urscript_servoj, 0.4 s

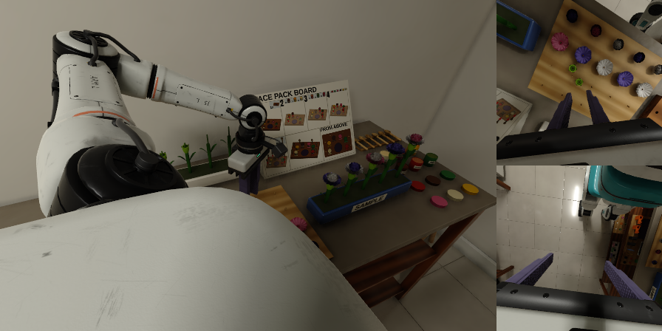R joints 99 42 -62 119 -65 115 -95, 332 -169 372, 0 0 -100, 0 100 0, 128. L joints 55 104 -78 111 -90 66 -44, 280 530 103, 0 0 -100, -79 -61 0, 36. Torso joints 402. Base. Head 69 39. Camera 101 80 603, 28 72 -63, 93 -36 0
servoj([1.7341, 0.7294, -1.0856, 2.0786, -1.1423, 2.0110, -1.6645]) # right
rq_move(0) # right
servoj([0.9515, 1.8194, -1.3605, 1.9384, -1.5785, 1.1543, -0.7747]) # left
rq_move(183) # left
set_torso([0.402])
set_base([0.000, 0.000, 0.0000])
set_head([1.2013, 0.6803])

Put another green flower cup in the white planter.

servoj([1.7339, 0.7303, -1.0852, 2.0792, -1.1417, 2.0107, -1.6645]) # right
servoj([0.9027, 1.7250, -1.3973, 1.9182, -1.6442, 1.0826, -0.6405]) # left
